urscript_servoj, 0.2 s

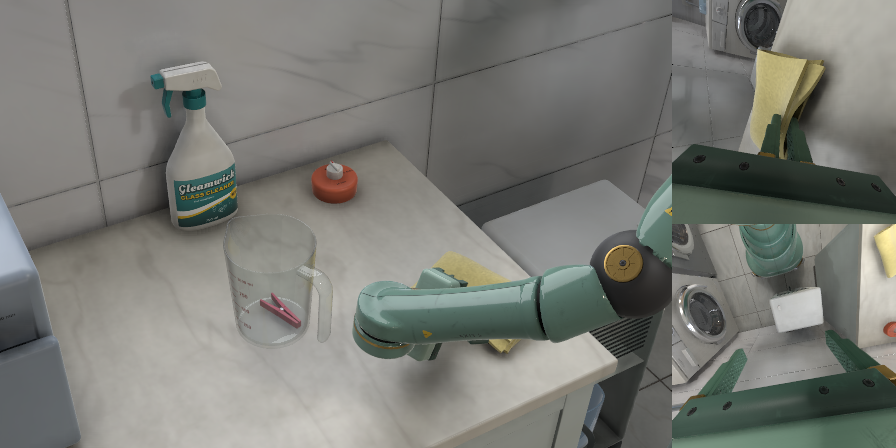R joints 123 12 -99 100 -93 100 -127, 377 6 1205, 0 0 -100, 0 100 0, 110. L joints -10 45 19 54 142 -113 6, 262 493 828, 30 -78 -55, -20 51 -84, 11. Torso joints 409. Camera -478 1116 1750, 67 -39 -63, -49 -87 1
servoj([2.1458, 0.2035, -1.7355, 1.7369, -1.6212, 1.7403, -2.2156]) # right
rq_move(0) # right
servoj([-0.1707, 0.7878, 0.3265, 0.9403, 2.4724, -1.9640, 0.1028]) # left
rq_move(230) # left
set_torso([0.409])

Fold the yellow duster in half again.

servoj([-0.1740, 0.7882, 0.3274, 0.9476, 2.4734, -1.9622, 0.1073]) # left
rq_move(220) # left
